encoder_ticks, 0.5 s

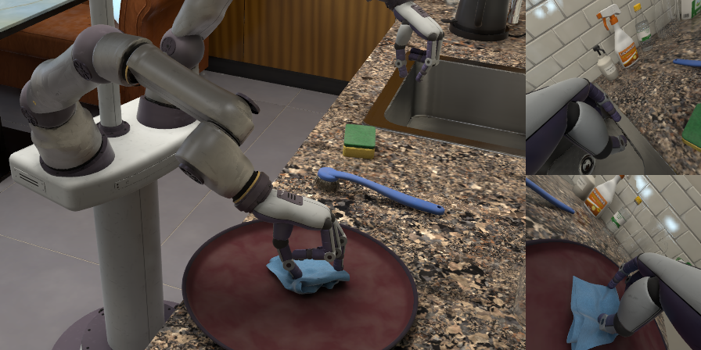R joints 4 47 55 17 33 -60, 742 -292 30, 31 0 -95, 79 55 26, 24, tips 18 21 137, 26 86 139, 6 36 98, -11 31 88. L joints -2 22 85 -18 33 9, 612 304 133, 6 -15 -99, -100 1 -6, 8, tips 17 -27 137, 24 -68 138, 5 -36 99, -11 -31 89. Camera 1148 -1034 694, -49 71 -51, 81 59 4
2095,2582,2678,2238,2418,1362,24,18,21,137,26,86,139,6,36,98,-11,31,88,2021,2300,3019,1841,2425,2149,8,17,-27,137,24,-68,138,5,-36,99,-11,-31,89

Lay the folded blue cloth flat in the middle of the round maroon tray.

2110,2586,2661,2254,2435,1339,34,15,10,137,25,85,138,5,36,98,-11,31,88,2021,2300,3019,1840,2425,2149,8,16,-27,137,24,-69,137,5,-36,99,-11,-31,89
